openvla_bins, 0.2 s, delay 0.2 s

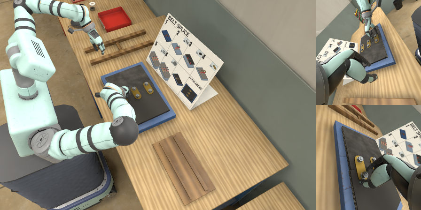R -166 -26 1191, 0 56 83, 40 -76 51, 19, tips 13 18 104, 12 61 105, 5 37 62. L -303 -280 1251, 0 56 83, -79 -51 35, 17, tips 13 -19 104, 13 -61 105, 5 -37 62. Base. Camera 1887, 0 -55 -83

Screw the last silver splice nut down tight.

128 127 128 128 92 75 58 128 128 128 128 128 128 128 128 128 128 128 128 128 128 128 55 128 128 128 128 128 128 128 128 128 128 128 128
